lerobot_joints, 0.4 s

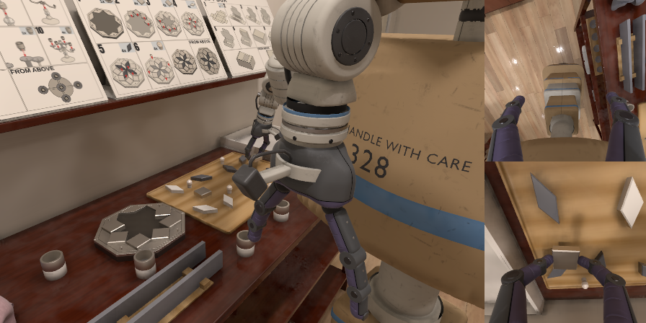R joints 67 147 -140 86 -12 16 33, -239 -675 819, 2 -26 -97, 100 10 0, 37, tips 0 -27 146, 0 27 146. L joints 124 -15 -89 87 -84 32 -77, 283 -32 1032, 0 0 -100, 0 -100 0, 126, tips 0 75 146, 0 -74 147. Torso joints 469. Base. Camera 513 140 1276, -59 -70 -40, -77 64 1
{"right_j1.pos": 66.9, "right_j2.pos": 147.3, "right_j3.pos": -140.3, "right_j4.pos": 85.9, "right_j5.pos": -12.4, "right_j6.pos": 16.4, "right_j7.pos": 32.5, "right_grip.pos": 29, "right_thumb_x.pos": 0.0, "right_thumb_y.pos": -26.5, "right_thumb_z.pos": 146.0, "right_index_x.pos": 0.0, "right_index_y.pos": 26.7, "right_index_z.pos": 146.5, "left_j1.pos": 124.3, "left_j2.pos": -14.5, "left_j3.pos": -89.0, "left_j4.pos": 86.7, "left_j5.pos": -83.8, "left_j6.pos": 32.0, "left_j7.pos": -76.7, "left_grip.pos": 100, "left_thumb_x.pos": 0.0, "left_thumb_y.pos": 74.6, "left_thumb_z.pos": 146.0, "left_index_x.pos": 0.0, "left_index_y.pos": -74.1, "left_index_z.pos": 146.5, "t1.pos": 469.3, "forward.pos": 0.0, "left.pos": 0.0, "turn_left.pos": 0.0}

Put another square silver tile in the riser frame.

{"right_j1.pos": 55.5, "right_j2.pos": 144.1, "right_j3.pos": -132.9, "right_j4.pos": 101.7, "right_j5.pos": -10.1, "right_j6.pos": 8.2, "right_j7.pos": 42.1, "right_grip.pos": 17, "right_thumb_x.pos": 0.0, "right_thumb_y.pos": -19.7, "right_thumb_z.pos": 144.1, "right_index_x.pos": 0.0, "right_index_y.pos": 16.2, "right_index_z.pos": 143.6, "left_j1.pos": 124.6, "left_j2.pos": -14.5, "left_j3.pos": -89.0, "left_j4.pos": 86.6, "left_j5.pos": -83.9, "left_j6.pos": 32.2, "left_j7.pos": -76.8, "left_grip.pos": 100, "left_thumb_x.pos": 0.0, "left_thumb_y.pos": 74.6, "left_thumb_z.pos": 146.0, "left_index_x.pos": 0.0, "left_index_y.pos": -74.1, "left_index_z.pos": 146.5, "t1.pos": 467.9, "forward.pos": 0.0, "left.pos": 0.0, "turn_left.pos": 0.0}
